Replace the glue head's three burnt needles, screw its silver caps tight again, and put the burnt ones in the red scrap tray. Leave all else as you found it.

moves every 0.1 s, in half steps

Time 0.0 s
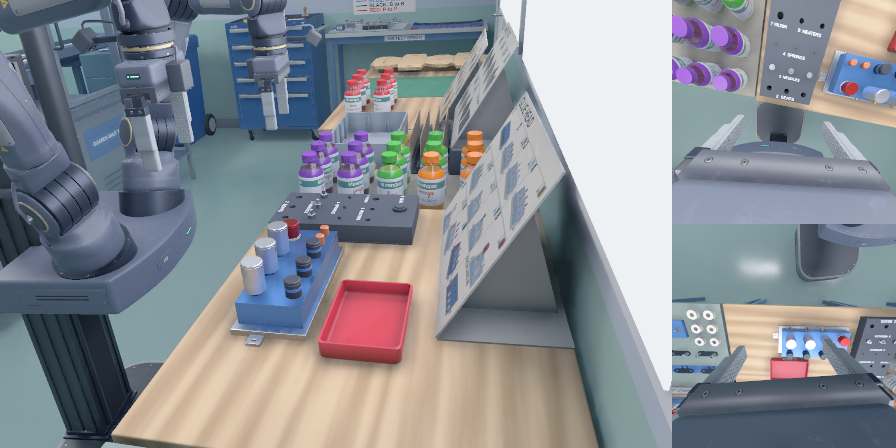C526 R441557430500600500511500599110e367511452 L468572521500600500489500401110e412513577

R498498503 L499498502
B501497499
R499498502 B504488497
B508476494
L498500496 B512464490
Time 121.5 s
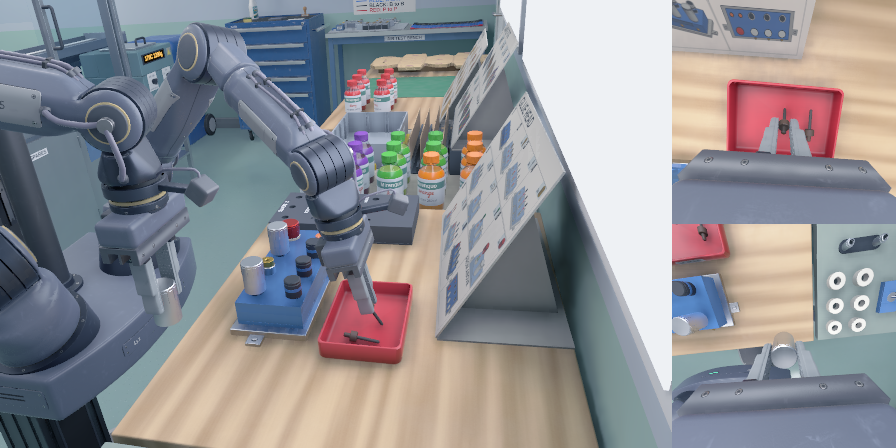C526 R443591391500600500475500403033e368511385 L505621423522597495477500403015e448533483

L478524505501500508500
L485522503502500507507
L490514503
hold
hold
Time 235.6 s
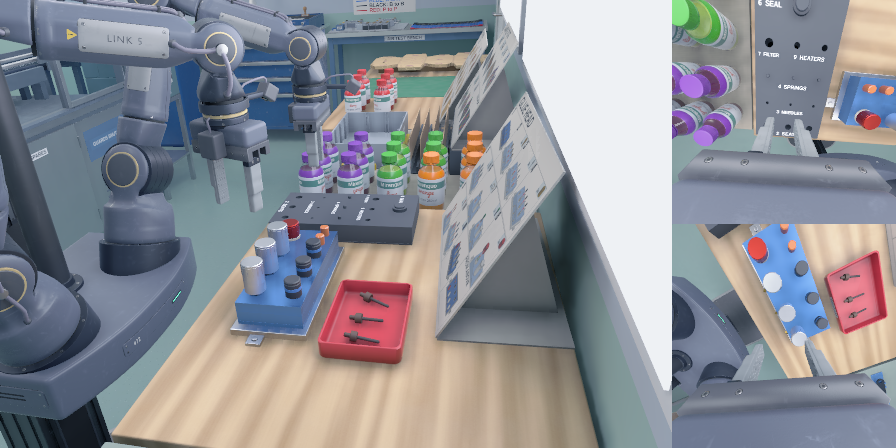C526 R459582441500600500583500445058e389507412 L485595519500600500477500403028e413512539

hold
hold
hold
R498500499
hold
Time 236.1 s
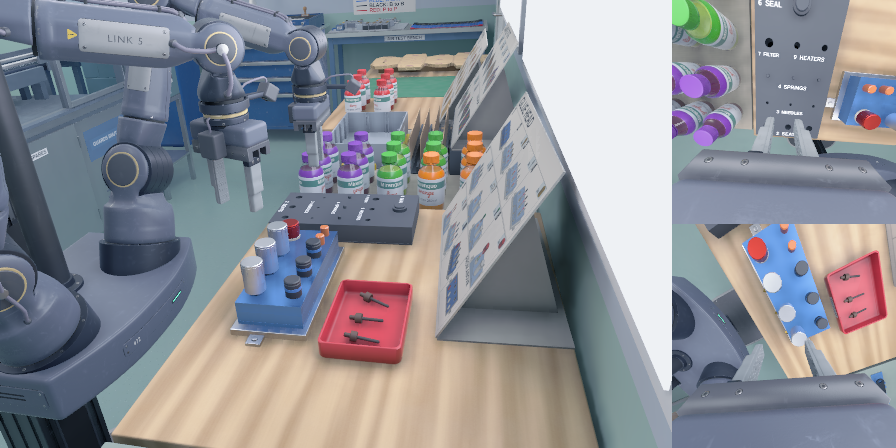C526 R459582441499600500583500445058e389507412 L485595519500600500477500403028e413512539

hold
hold
hold
hold
hold
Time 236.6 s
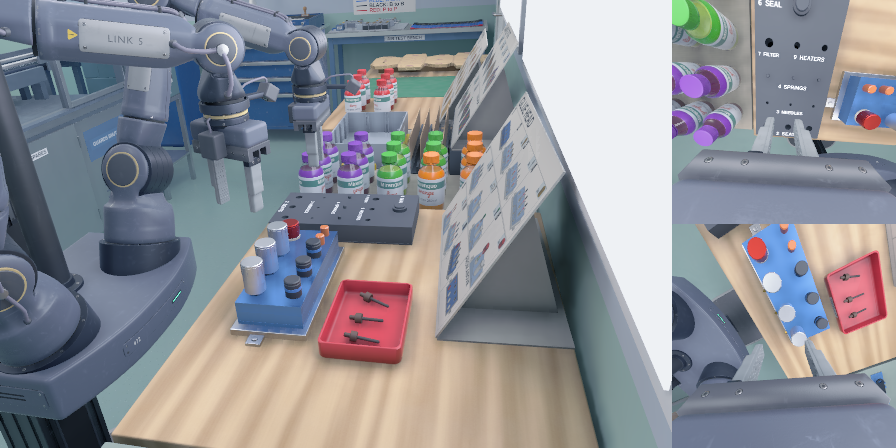C526 R459583441499600500583500445058e389507412 L485595519500600500477500403028e413512539

done
